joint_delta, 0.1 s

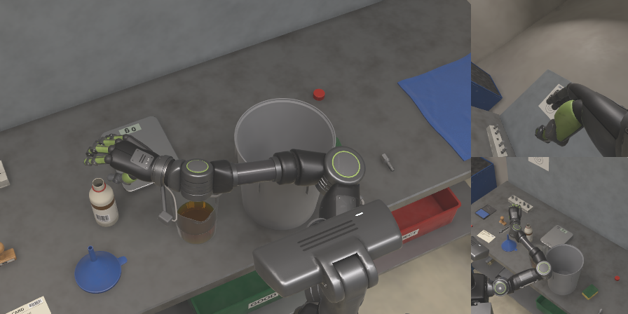R joints 133 80 61 116 31 38 -112, 596 -234 398, 76 -2 -65, 65 1 76, 48, tips 16 18 113, 25 82 114, 6 82 114, -11 83 111, -28 84 97. Torso joints 836. Camera 42 505 1637, 20 -56 -81, -94 -33 0

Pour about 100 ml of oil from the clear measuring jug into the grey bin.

R434510480450336376604501t500500500i500500500m500499500r500500500l500500500
